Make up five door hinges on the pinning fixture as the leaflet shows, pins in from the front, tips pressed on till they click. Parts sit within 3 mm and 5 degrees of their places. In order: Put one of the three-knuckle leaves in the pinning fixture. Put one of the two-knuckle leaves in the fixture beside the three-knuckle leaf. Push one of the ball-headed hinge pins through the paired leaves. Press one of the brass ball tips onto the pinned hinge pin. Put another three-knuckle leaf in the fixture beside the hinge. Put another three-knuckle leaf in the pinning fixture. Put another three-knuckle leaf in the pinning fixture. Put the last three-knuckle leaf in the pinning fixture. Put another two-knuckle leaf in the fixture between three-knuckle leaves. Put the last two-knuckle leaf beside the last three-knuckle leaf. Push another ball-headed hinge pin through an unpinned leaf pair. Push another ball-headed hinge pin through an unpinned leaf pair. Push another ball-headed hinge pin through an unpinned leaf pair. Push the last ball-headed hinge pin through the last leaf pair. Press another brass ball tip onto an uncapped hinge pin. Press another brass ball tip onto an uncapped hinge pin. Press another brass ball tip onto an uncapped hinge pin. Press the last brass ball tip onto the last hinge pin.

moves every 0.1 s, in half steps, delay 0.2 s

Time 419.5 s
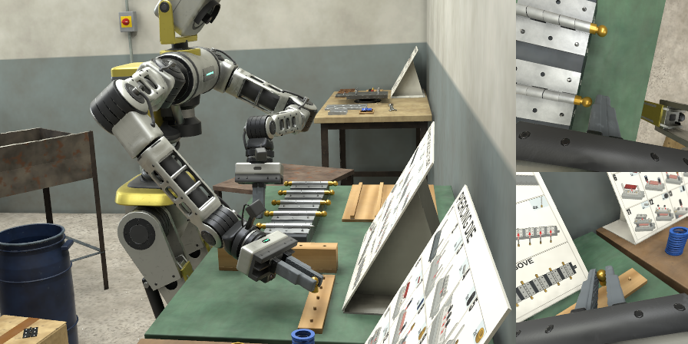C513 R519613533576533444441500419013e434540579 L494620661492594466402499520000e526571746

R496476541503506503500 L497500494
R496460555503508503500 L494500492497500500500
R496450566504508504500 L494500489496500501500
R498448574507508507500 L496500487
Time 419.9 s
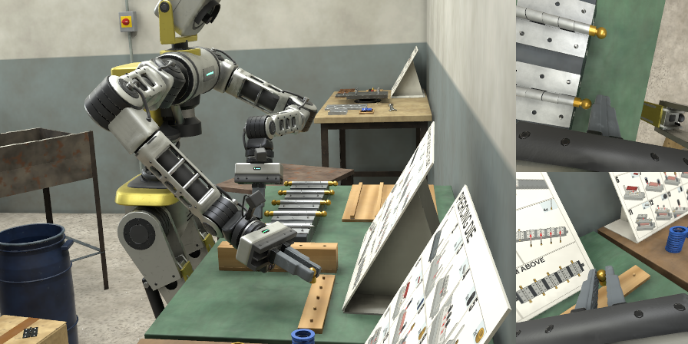C513 R519608541573535442438500422013e429537580 L494621660492594466402499520000e526571746

R503452576510508513500 L497500486497500500500
R509468571516506518500 L494500486496500499500
R512484562520504522500 L494500486496500501500
R512490556523502525500 L494500486496500501500
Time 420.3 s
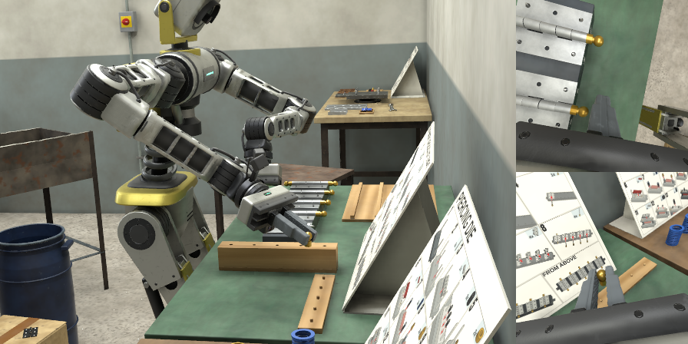C513 R519598557566546441433500426013e424532581 L493621657492593463402500520000e525572744

R513492558523502525500 L496500487
R510490558523502525500 L496498487497500500500
R507490558523502525500 L497498486496500501500
R506490557523500525500 L496498484
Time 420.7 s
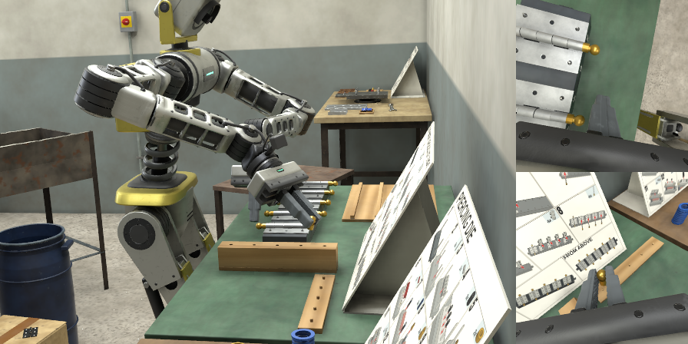C513 R522596572552569451431500427013e427533580 L492620654491592461402499520000e524572742

R506492557523498525500 L497498486497500500500
R507496552520494528500 L497498486497500500500
R507498549517490528500 L497500486496500501500
R506500545516486527500 L497500486
